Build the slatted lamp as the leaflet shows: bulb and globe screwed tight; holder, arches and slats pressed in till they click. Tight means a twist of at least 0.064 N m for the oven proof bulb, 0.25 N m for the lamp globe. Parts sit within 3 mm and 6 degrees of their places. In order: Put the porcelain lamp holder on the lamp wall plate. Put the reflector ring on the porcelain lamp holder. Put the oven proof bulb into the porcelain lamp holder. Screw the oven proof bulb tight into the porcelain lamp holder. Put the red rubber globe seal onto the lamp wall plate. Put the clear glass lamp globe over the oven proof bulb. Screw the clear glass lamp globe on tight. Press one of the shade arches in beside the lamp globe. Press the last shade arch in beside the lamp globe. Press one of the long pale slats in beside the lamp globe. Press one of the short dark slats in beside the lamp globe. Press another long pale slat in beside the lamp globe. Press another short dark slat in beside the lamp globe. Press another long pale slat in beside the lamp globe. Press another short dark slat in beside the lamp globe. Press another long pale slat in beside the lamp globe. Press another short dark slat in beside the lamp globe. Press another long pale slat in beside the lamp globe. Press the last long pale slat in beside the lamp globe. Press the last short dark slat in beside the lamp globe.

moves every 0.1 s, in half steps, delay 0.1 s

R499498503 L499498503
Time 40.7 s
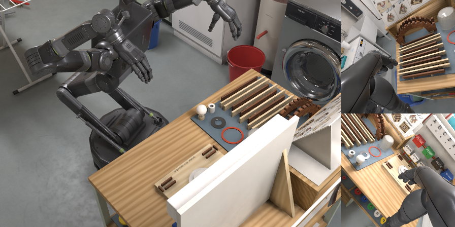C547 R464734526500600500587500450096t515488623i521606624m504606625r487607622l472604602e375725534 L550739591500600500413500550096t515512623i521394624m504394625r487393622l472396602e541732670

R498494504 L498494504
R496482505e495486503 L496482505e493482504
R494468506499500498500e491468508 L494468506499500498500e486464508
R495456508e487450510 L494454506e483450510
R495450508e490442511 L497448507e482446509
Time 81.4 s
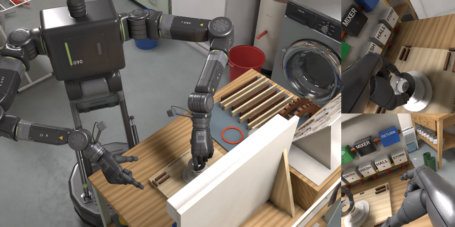C547 R467772440580558518522500402072t515488623i515605624m506544574r490540566l478539560e346736471 L517785459499600501499499600027t516482625i516424626m506455563r490457556l478458551e542714555

L502512503
L499504503
hold
L496498500
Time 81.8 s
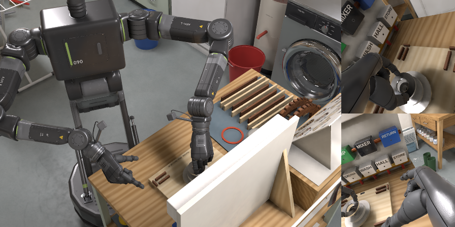C547 R467772441580558518522500402072t515488623i515605624m506544574r490540566l478539560e346737471 L517788458500600500499500600027t516482625i516424626m506455563r490457556l478458551e542715553

hold
hold
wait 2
L498496504
hold
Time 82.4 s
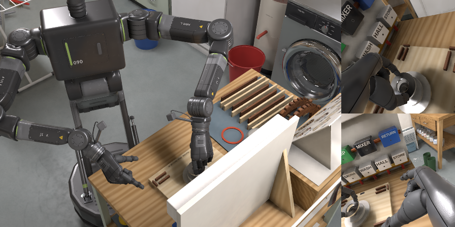C547 R467772441580558518522500402072t515488623i515605624m506544574r490540566l478539560e346737471 L517789458500600500499500600027t516482625i516424626m506455563r490457556l478458551e542715553

hold
hold
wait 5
L502502503501500506500
L507506503500500512500
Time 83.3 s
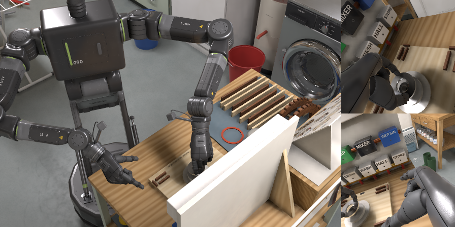C547 R467772441580558518522500402072t515488623i515605624m506544574r490540566l478539560e346737471 L517788459500600500499500600027t516482625i516424626m506455563r490457556l478458551e542715554

L511506503498500515500
L508504502497500514500
L504502502498498508500
hold
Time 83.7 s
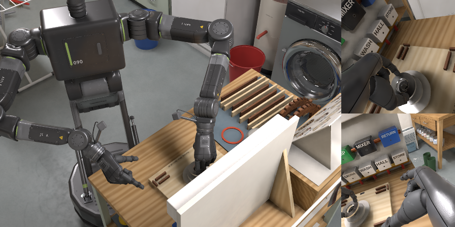C547 R467772441580558518522500402072t515488623i515605624m506544574r490540566l478539560e346737471 L519790459491600499499500600027t516482625i516424626m506455563r490457556l478458551e542716556

hold
hold
hold
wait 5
L498498501500502500500
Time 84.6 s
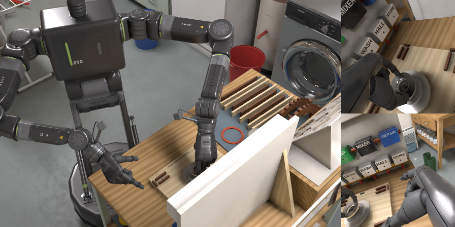C547 R467772441580558518522500402072t515488623i515605624m506544574r490540566l478539560e346737471 L519790459489599499498501600027t516482625i516424626m506455563r490457556l478458551e542717556

L498502501
L497506502
L497508502
L498508504
